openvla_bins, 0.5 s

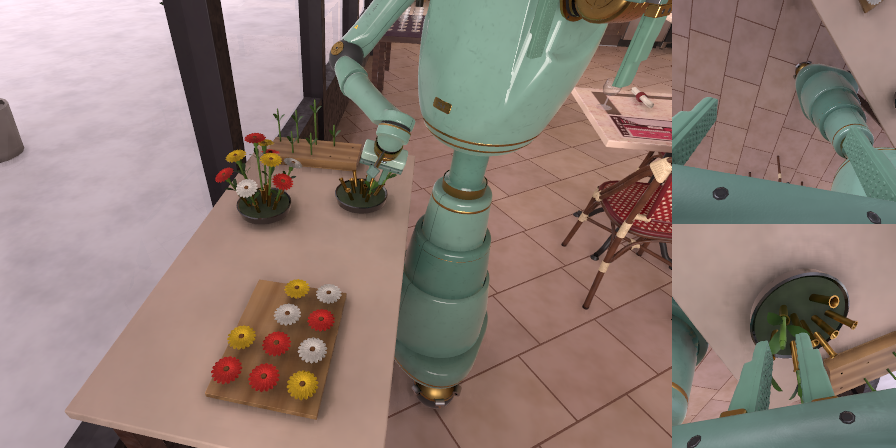R 109 -127 1110, -13 46 88, -96 -29 0, 22. L 295 -200 492, 0 77 63, -49 -55 68, 110. Base. Camera 1551, 0 -77 -63

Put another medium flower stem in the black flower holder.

126 120 123 128 128 128 51 128 128 128 128 128 128 255 128 128 128
